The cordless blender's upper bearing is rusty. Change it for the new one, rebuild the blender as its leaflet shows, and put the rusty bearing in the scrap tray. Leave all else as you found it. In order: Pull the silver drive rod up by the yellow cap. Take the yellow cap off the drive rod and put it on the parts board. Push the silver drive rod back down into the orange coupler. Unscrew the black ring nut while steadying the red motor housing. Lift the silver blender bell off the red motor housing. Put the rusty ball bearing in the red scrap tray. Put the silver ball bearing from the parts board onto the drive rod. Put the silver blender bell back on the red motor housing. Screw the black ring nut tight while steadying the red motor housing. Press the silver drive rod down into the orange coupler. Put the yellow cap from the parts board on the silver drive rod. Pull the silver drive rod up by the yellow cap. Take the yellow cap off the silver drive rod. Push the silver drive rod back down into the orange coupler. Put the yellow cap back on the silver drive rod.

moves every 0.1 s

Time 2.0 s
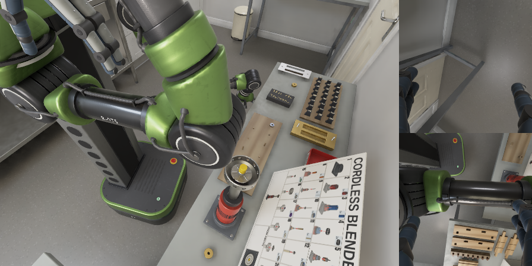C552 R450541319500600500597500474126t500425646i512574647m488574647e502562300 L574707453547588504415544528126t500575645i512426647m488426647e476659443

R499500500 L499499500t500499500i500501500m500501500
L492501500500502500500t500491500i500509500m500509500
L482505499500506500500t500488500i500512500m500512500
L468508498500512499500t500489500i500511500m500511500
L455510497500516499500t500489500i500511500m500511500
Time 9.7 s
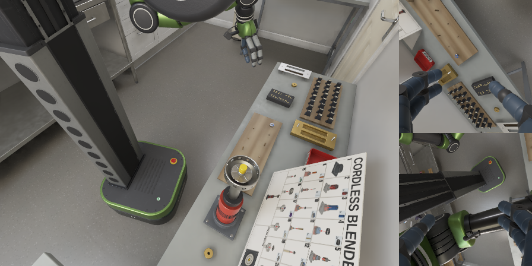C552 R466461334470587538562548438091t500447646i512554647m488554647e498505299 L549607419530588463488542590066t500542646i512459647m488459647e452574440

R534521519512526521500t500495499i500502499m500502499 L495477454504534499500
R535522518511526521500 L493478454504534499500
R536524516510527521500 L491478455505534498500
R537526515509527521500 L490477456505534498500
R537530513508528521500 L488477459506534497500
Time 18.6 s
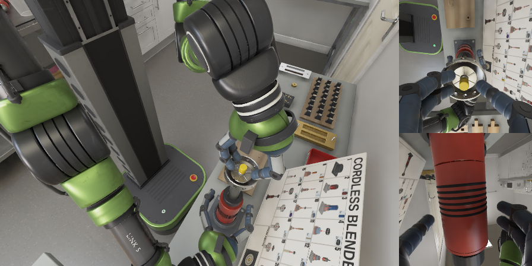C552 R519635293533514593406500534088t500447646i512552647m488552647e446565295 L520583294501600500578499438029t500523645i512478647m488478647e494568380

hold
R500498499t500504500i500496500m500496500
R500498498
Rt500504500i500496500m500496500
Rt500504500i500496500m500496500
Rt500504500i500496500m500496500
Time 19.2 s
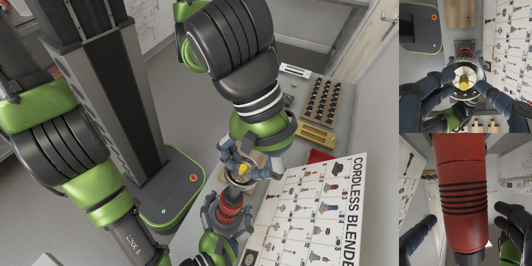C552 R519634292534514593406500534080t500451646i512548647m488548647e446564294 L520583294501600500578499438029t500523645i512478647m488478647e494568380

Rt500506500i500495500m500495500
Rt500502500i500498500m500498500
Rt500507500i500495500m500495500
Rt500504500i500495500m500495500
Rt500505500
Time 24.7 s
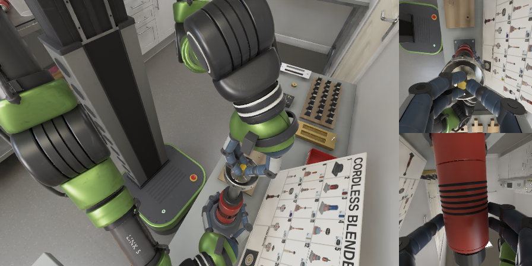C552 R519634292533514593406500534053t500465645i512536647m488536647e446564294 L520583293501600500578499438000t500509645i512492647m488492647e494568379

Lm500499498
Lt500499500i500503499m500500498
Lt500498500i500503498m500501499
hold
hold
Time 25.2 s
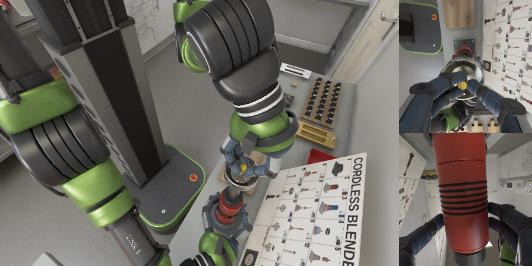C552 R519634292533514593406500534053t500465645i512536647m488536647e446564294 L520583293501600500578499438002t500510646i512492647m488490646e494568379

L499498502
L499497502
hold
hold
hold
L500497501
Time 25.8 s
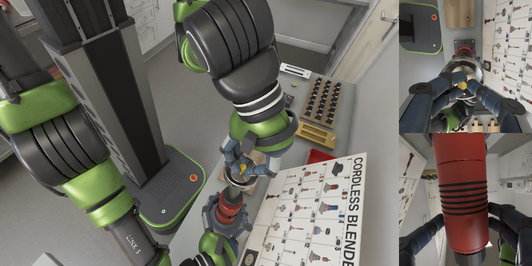C552 R519634292533514593406500534053t500465645i512536647m488536647e446565294 L520583293501600500578499438002t500510646i512492647m488490646e494568379

hold
L500497501
hold
hold
L499497502
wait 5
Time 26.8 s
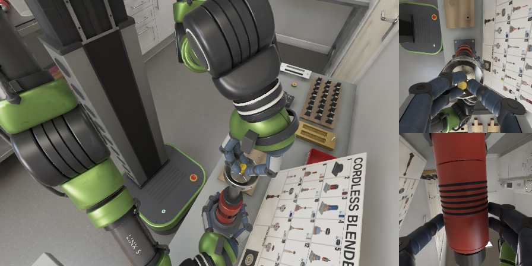C552 R519634292534514593406500534053t500465645i512536647m488536647e446565294 L520582293501600500578499438002t500510646i512492647m488490646e494568379

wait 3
L500499501t500499500i500500499m500501501
L500500501t500499500i500499500m500501500
L500502502t500501500i500499500m500499500
L499503502t500503500i500498500m500497499
L499504502t500505500i500497500m500495500
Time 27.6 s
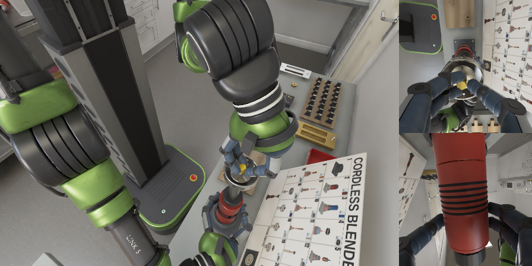C552 R519634292534514593406500534053t500465645i512536647m488536647e446564294 L520583293501600499578499438004t500511646i512491647m488489646e494568379

L499504502t500508500i500492500m500492500
Li500491500m500491501
Li500493500m500494500
Li500498500m500500501
L500500501m500502500
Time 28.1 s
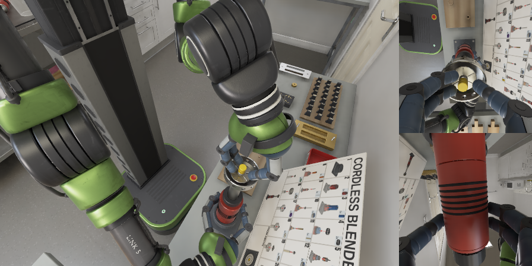C552 R519634292534514593406500534053t500465645i512536647m488536647e446564294 L520584293501600500578499438020t500519646i512482647m488481647e494568380

hold
Lt500499500
Lt500492500i500508500m500508500
hold
hold
hold
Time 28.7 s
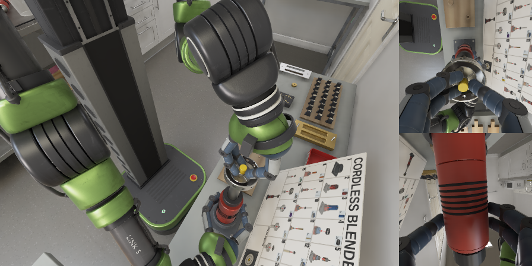C552 R519634292534514593406500534053t500465645i512536647m488536647e446564294 L520584293501600500578499438006t500512646i512489647m488489647e494568380

Lt500499499
Lt500498498i500503499m500503499
Rt500515497i500485497m500485497 Lt500497498i500504499m500504499
Lt500496498i500505499m500505498
Li500505498m500506497
Lt500495498i500505498
hold
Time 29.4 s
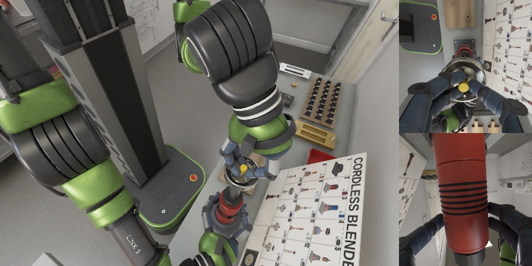C552 R519634292534514593406500534053t500465645i512536646m488536647e446564294 L520584293501600500578499438003t500511645i512491647m488491646e494568380

hold
L500497502
L500496502
L500495502
L500496501
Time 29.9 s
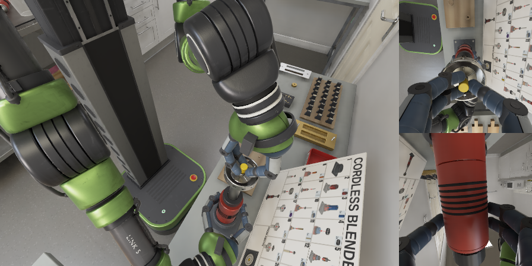C552 R519634292534514593406500534053t500465645i512536646m488536647e446564294 L520583293501600500578499438003t500511645i512491647m488492646e494568380

hold
L500498501
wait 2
L499494502
L499489502
L500485502
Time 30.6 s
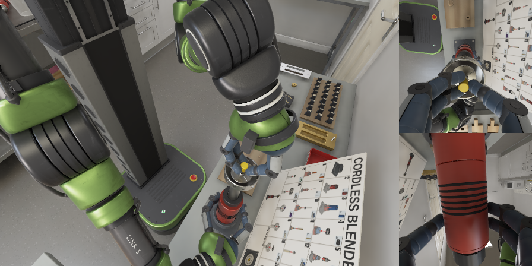C552 R519634292534514593406500534053t500465645i512536646m488536646e446564294 L520582293501600500578499438003t500511645i512491647m488492646e494568379

L500485501
L500489501
L500493501
hold
hold
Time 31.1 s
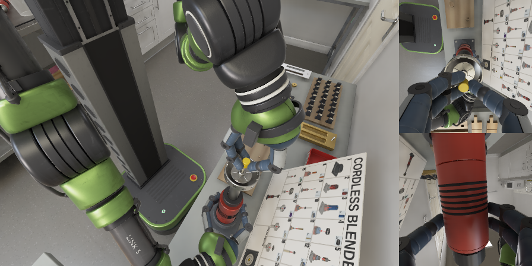C552 R519634292534514593406500534053t500465645i512536646m488535646e446564294 L520578293501600500578499438003t500511645i512491647m488492646e495567377

hold
Rt500512498i500489498m500489498
Rt500504500i500496500m500496500
Rt500499500i500501500m500501500
Rt500498500i500502500m500502500
Rt500497500i500503500m500503500
Rt500496500i500504500m500504500
Rt500487500i500511500m500511500
Rt500483500i500515500m500515500
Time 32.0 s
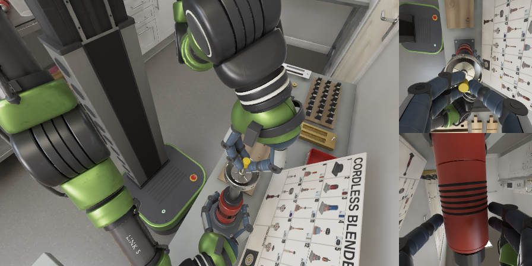C552 R519634292534514593406500534066t500458645i512541647m488541647e446564294 L520578293501600500578499438003t500511645i512491647m488492646e495567377

Ri500513500m500513500
Rt500493500
hold
hold
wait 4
R499499501500501500500
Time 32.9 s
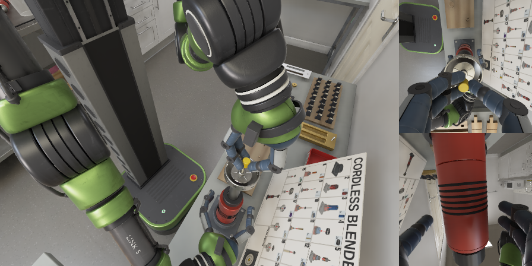C552 R519634292534514593406500534092t500445645i512554647m488554647e446564294 L520578293501600500578499438003t500511645i512491647m488492646e495567377

R496499497500504501500
R492498493500509501500 L500498502
R488498488499514500500 L499496502
R484497485499518500500 L499492502
R480491483500520500500 L499490501
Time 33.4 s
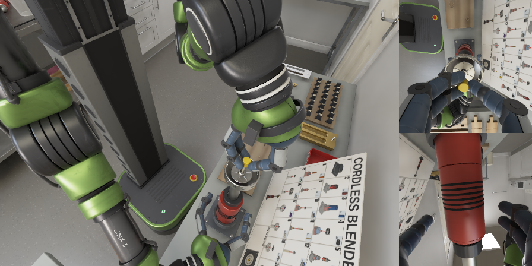C552 R517634288545515588411500545092t500445645i512554647m488554647e438569301 L520577293501600500578499438003t500511645i512491647m488492646e495567377

R476481484500522500500 L500489501
R471467485501523500500 L500489501
R468454487501524499500 L500489502
R472441489502520498500 L500488502
R479433492503514496500 L500488502
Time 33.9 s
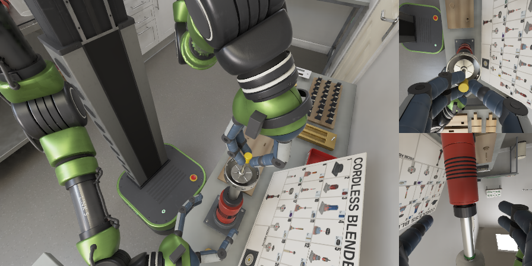C552 R507622281569514570429500570092t500445645i512554647m488554647e421575324 L520573293501600500578499438003t500511645i512491647m488492646e495566374

R489428494504507495500 L500488502
R496426497505501494500 L500488501
R503427500506498494500 L500489501
R508430504506495494500 L500489502
R516441512505494495500 L500492502
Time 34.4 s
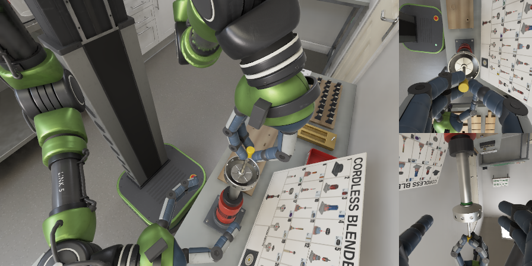C552 R505593279573505568432499573092t500445645i512554647m488554647e418574333 L520569293501600500578499438003t500511645i512491647m488492646e496565372

R524454520503493496500
R529470527502492497500
R531483529501493498500
R528492527501494499500
R524496524500495499500
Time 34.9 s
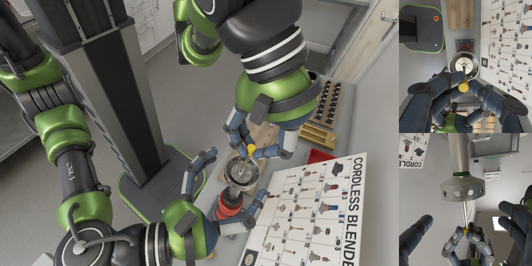C552 R515581288566501575425500566092t500445645i512554647m488554647e418575331 L520568293501600500578499438003t500511645i512491647m488492646e496565372

R516498516
R508498510
hold
hold
hold
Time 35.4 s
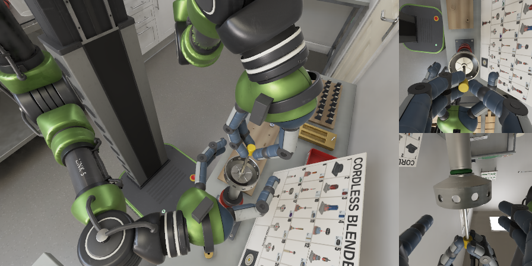C552 R519580292564500577423500564092t500445645i512554647m488554647e418575330 L520568293501600500578499438003t500511645i512491647m488492646e496565372

hold
Rt500509500i500492500m500492500
Rt500512500i500489500m500489500
R499500501t500512500i500489500m500489500
Rt500512500i500489500m500489500
Rt500512500i500488500m500488500
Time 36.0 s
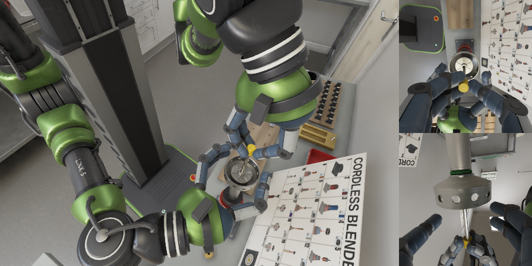C552 R519580292564500577423500564064t500460646i512541647m488541647e418575330 L520568293501600500578499438003t500511645i512491647m488492646e496565372

Rt500512500i500488500m500488500
Rt500512500i500488500m500488500
Rt500512500i500488500m500488500
Rt500512500i500487500m500487500
Rt500512500i500487500m500487500
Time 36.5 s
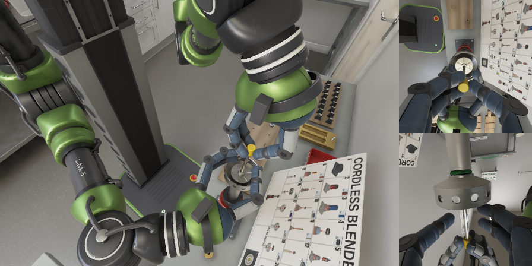C552 R519580292564500577423500564027t500478646i512523647m488523647e418575330 L520568293501600500578499438003t500511645i512491647m488492646e496565372

Rt500503499i500498499m500497499
Rt500508497i500494498m500494498
Rt500502499i500498499m500498499
Rt500508498i500493499m500493499
Rt500511496i500490497m500490497
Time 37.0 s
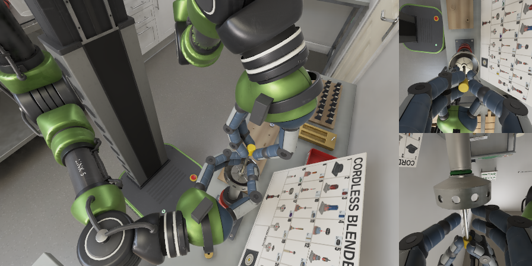C552 R519580292564500577423500564011t500487643i512515645m488515646e418575330 L520568293501600500578499438003t500511645i512491647m488492646e496565372

Rt500513495i500489497m500489497
Rt500496502i500502501m500502501
Rt500492504i500504503m500505503 Lt500499500i500499500m500498501
Rt500491504i500505503m500506503 Lt500499501i500498500m500497502
Rt500496502i500502501m500503501 Lt500501502i500496501m500494503
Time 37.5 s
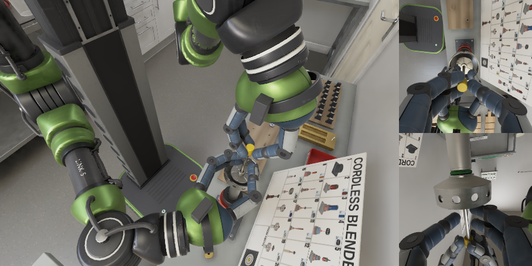C552 R519580292564500577423500564014t500484646i512515647m488515647e418575330 L520568293501600500578499438003t500510646i512490647m488490647e496565372

Rm500501500 Lt500501502i500497501m500495503
Rt500501500m500499500 Lt500501501
R499500502m500499500 Lt500500499i500501500m500499500
hold
hold
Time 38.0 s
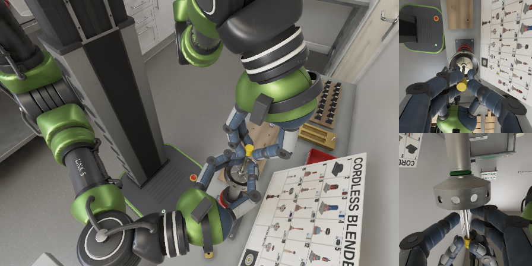C552 R519580292564500577423500564013t500484646i512515647m488515647e418575331 L520568293501600500578499438006t500511646i512488647m488487648e496565372

hold
R500499501 Li500504499m500505498
Li500505498m500508496
Li500506497m500509495
Li500505497m500509495
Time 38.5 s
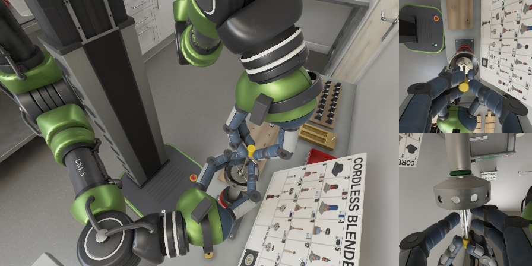C552 R519580292564500577423500564013t500484646i512515647m488515647e418575331 L520568293501600500578499438004t500513646i512492646m488492645e496565372

Lt500497499
Lt500495498i500502499m500505498
hold
hold
hold
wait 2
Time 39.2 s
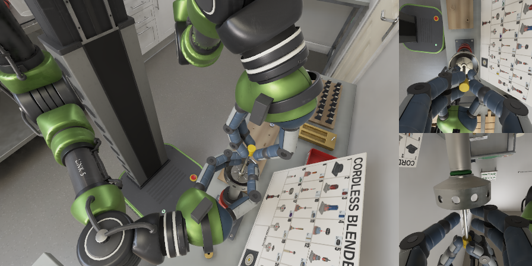C552 R519580292564500577423500564013t500484646i512515647m488515647e418575330 L520568293501600500578499438003t500512646i512492646m488492645e496565372

Rt500502500i500499500m500499500
Rt500504498i500497499m500497499
Rt500504500i500497500m500496500
Rt500502499i500499499m500498499
Rt500502499i500499499m500498499
Rt500501500i500499500m500499500
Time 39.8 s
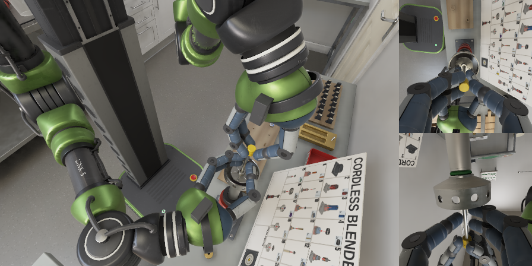C552 R519580292564500577423500564006t500488645i512512646m488511646e418575330 L520568293501600500578499438003t500512646i512492646m488492645e496565372

Rt500502500i500498500m500498500
Rt500502500
hold
Rt500502499 Lt500500501i500497502m500493504
Ri500499500 Li500496503m500492504
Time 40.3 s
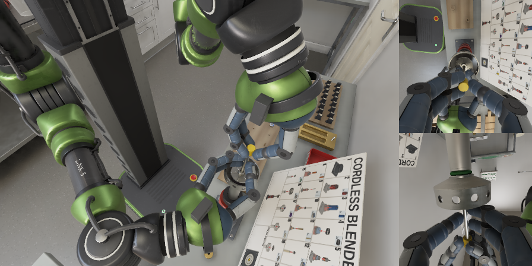C552 R519580292564500577423500564004t500489645i512511646m488510646e418575330 L520568293501600500578499438004t500512646i512490647m488491646e496565372

Rm500498500 Li500496503m500491504
Lt500498500m500492503
Rm500498499 Li500501500m500498501
Lt500498499i500503499m500504499
Lt500498498i500503498m500506497
